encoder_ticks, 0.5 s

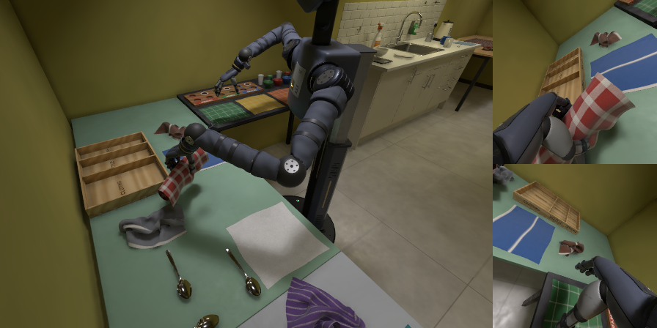R joints 44 102 -59 135 62 -42 39, 394 -359 212, 1 -1 -100, 98 17 1, 96, tips 15 -12 123, 21 106 124, 4 107 125, -13 107 122, -28 105 102. L joints 46 45 -44 92 67 -65 -10, 594 222 146, 0 0 -100, -75 66 0, 44, tips 19 -13 124, 21 -73 126, 4 -72 125, -13 -72 122, -27 -68 109. Torso joints 749. Base. Camera 450 969 732, -10 -78 -61, -99 11 2
2554,3210,1374,3588,2754,1568,2496,96,15,-12,123,21,106,124,4,107,125,-13,107,122,-28,105,102,2571,2557,1550,3094,2806,1311,1929,44,19,-13,124,21,-73,126,4,-72,125,-13,-72,122,-27,-68,109,749,0,0,2048

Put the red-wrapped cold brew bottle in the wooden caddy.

2554,3210,1374,3587,2754,1568,2496,96,16,-12,123,21,106,124,4,106,125,-12,107,121,-28,105,102,2521,2664,1576,3147,2836,1344,1960,29,18,-52,113,20,-53,120,5,-61,122,-12,-67,121,-28,-67,110,749,0,0,1986
